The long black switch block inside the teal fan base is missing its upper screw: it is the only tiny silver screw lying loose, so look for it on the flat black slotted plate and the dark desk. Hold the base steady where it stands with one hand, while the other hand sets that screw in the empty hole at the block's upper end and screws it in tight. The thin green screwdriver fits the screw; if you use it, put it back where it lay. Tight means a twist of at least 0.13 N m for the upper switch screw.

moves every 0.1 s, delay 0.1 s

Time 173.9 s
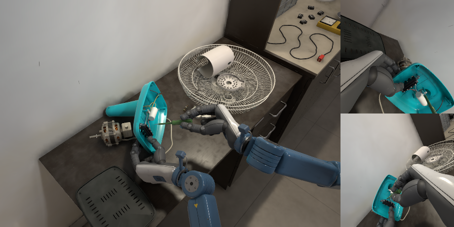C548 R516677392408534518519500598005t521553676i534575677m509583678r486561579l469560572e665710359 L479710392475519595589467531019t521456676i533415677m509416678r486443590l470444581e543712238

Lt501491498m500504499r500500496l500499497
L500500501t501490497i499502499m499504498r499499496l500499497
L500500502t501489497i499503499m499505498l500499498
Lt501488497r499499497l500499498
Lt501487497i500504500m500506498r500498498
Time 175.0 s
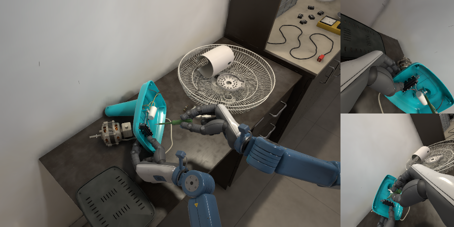C548 R516677392408534518519500598005t521553676i534575677m509583678r486561579l469560572e665710359 L479710393474518595589466531017t522455676i533416677m509417678r486439581l469441573e544712239

hold
hold
hold
hold
hold
hold
hold
hold
hold
hold
hold
Ll500500499
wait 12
Rt498511496 Ll500500501
Lr501500499
hold
hold
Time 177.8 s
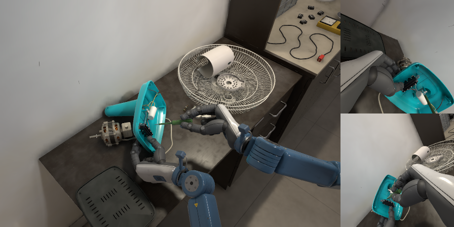C548 R516677392408534518519500598005t521553676i534575677m509583678r486561579l469560572e665710359 L479710393474518595589466531017t522455676i533416677m509417678r487439579l468441572e544712238

Lr499500500
hold
hold
Ll501500500
hold
hold
hold
hold
hold
hold
hold
hold
hold
hold
hold
hold
hold
hold
hold
hold
hold
hold
hold
hold
Rt499510497
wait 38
L502499499500500501500
L504498498500501501500
L505498498500501500500t501483495i499507499m500508497
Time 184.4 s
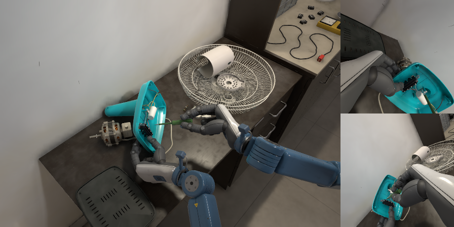C548 R516677392408534518519500598005t521553676i534575677m509583678r486561579l469560572e665710359 L479710393474518595589467530017t522454676i533416677m509417678r486439579l469441573e544712238

L506498498500501500500
L506498499500501500500m500506498
L506499499500502500500i499504499e495499498
L506498499t500492498m500507498
L506498498500502500500
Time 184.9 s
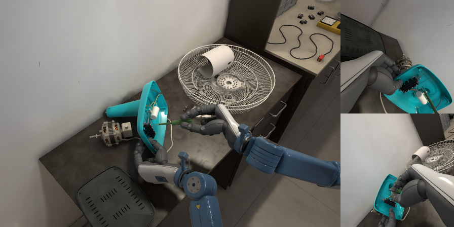C548 R516677392408534518519500598005t521553676i534575677m509583678r486561579l469560572e665710359 L482710392476518595590467529003t522445674i533420677m509420677r486439579l469441573e543712237

L506498498t501491497i500505498
Rt500510497i499499500 L505498498500502500500t501490497m499508497
L504499499
hold
hold
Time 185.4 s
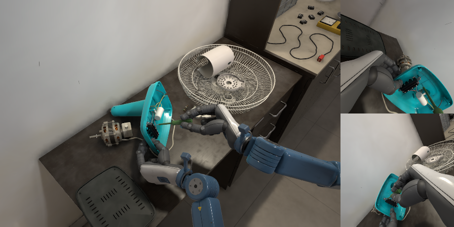C548 R516677392408534518519500598005t521553676i533575678m509583678r486561579l469560572e665710359 L484710392478519596591467527003t522445674i533420677m509421677r486439579l469441573e543712235

hold
hold
hold
hold
hold
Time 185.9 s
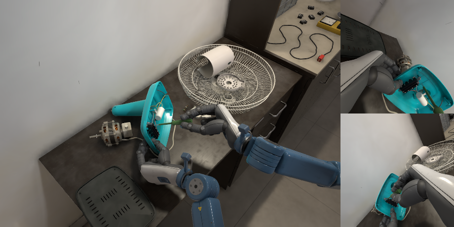C548 R516677392408534518519500598005t521553676i533575678m509583678r486561579l469560572e665710359 L484710392478519596591467527003t522445674i533420676m509421677r486439579l469441573e543712235

hold
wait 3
R501502500517494499500
R501505502535487497500e542482540
R502506503544483495500i500499499m500490495e548472553
R501504503548481493500t500512496i500498499m500489495e542466556
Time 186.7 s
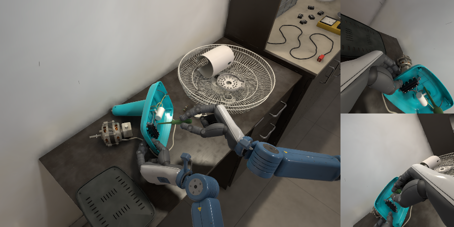C548 R516678393406530518504460591005t521553676i533575678m509583678r486561579l469560572e677704372 L484710392478519596591467527003t522445674i533420676m509421677r486439579l469441573e543712235

R500502502550480491500t500514496e534462557
R499502502551479490500t500515495m499488494
R499501503550480490500e519456554
R499502503547481491500i499498499
R500502503543482491500
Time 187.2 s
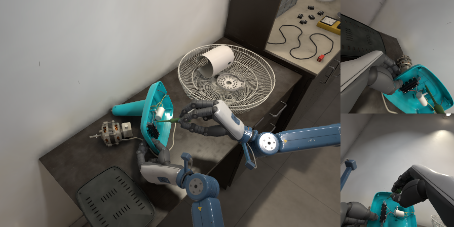C548 R515679394406531514472406519004t521553676i533575677m509583678r486561579l469560572e689683400 L484710392478519596591467527003t522445674i533420676m509421677r486439579l469441573e543712235

R500501503538484492500
R499499503534486493500
R499499503531487493500
R499499502528489493500
R500498502525490494500
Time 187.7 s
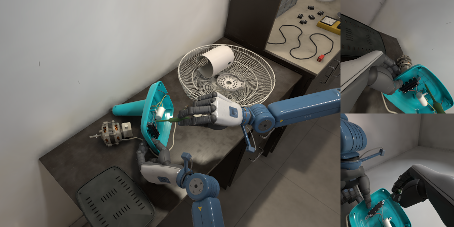C548 R515681396407533513465416459004t521553676i533575677m509583678r486561579l469560572e688664418 L484710392478519596591467527003t522445674i533420676m509421677r486439579l469441573e543712235

R500498501523490494500 Lm499508496
R500498501523490494500
R500497500522491494500e487459522
R500497499520491495500
R500497499520491495500
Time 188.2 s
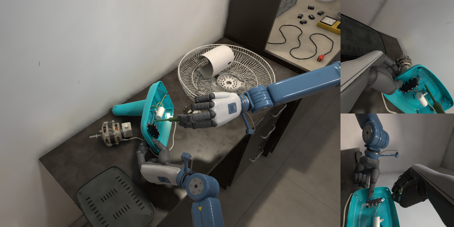C548 R515681397407535513468445423004t521553676i533575677m509583678r486561579l469560572e684643431 L484710392478519596591467527003t522445674i533421676m508421677r486439579l469441573e543712235

R500497499520492495500
R499497499519492495500
R500498499515494495500
R500498500
R500498498502499499500
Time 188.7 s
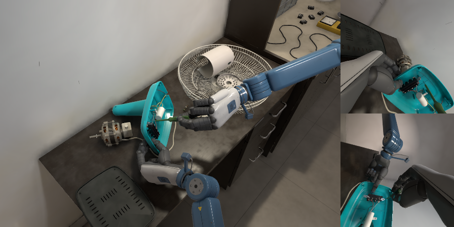C548 R515681397408537514476475406004t521553676i533575677m509583678r486561579l469560572e677623439 L484710392478518596591467527003t522445674i533421676m508421677r486439579l469441573e543712235

Rt498509497i501500500m499490496
hold
R500499499
Ri499500500
hold
hold
